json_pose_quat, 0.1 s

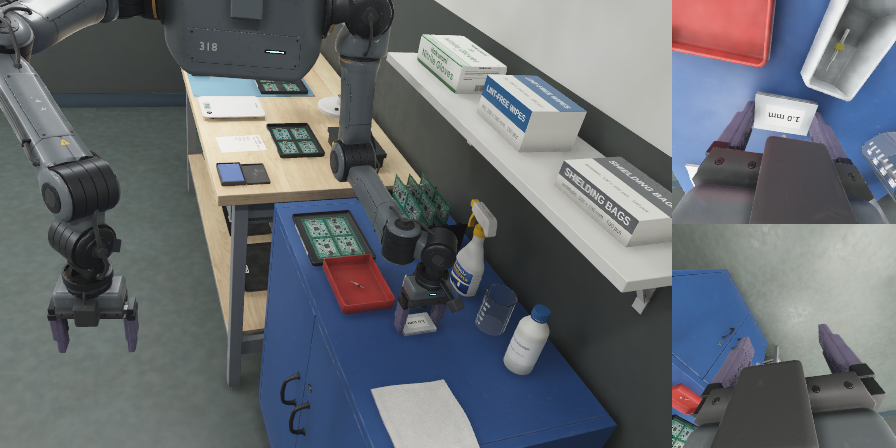R 575 -223 168, 0 0 -100, 0 -100 0, 94. L 382 396 13, 0 0 -100, -18 98 0, 77. Base. Camera 1258 -21 900, -80 18 -57, 13 98 13
{"right": {"position": [0.575, -0.223, 0.168], "rotation": [0.000, 1.000, 0.000, 0.000], "gripper": 0.094}, "left": {"position": [0.382, 0.396, 0.013], "rotation": [0.002, 0.089, -0.996, 0.002], "gripper": 0.077}, "base": [0.000, 0.000, 0.000]}

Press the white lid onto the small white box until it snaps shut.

{"left": {"position": [0.382, 0.396, 0.014], "rotation": [0.001, 0.089, -0.996, 0.001], "gripper": 0.068}}
